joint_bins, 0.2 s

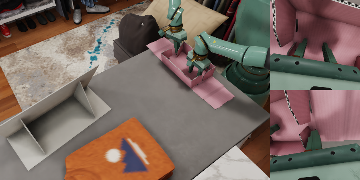R joints 105 61 -115 113 -104 67 29, 459 -236 29, 0 26 -97, 0 -97 -26, 0. L joints 94 -4 -102 73 113 -93 106, 492 -63 15, 1 0 -100, -1 -100 0, 45. Torso joints 255. Base. Camera 1216 448 925, -36 -51 -78, -82 57 0

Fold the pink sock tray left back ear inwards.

130 121 125 131 127 124 139 0 128 128 128 128 128 128 128 105 128 128 128 128
